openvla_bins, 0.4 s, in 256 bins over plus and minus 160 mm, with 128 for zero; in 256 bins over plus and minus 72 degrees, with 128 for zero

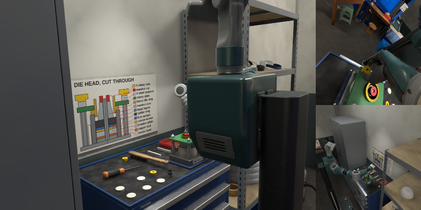R 213 131 1260, 4 99 16, 66 9 -75, 14, tips 15 27 125, 15 68 126, 6 44 74, -10 40 66, -21 39 59. Base. Camera 496, -4 -99 -16

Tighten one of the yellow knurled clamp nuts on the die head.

128 128 128 130 172 135 0 129 138 125 130 118 124 128 128 125 128 128 125 129 128 126 128 128 128
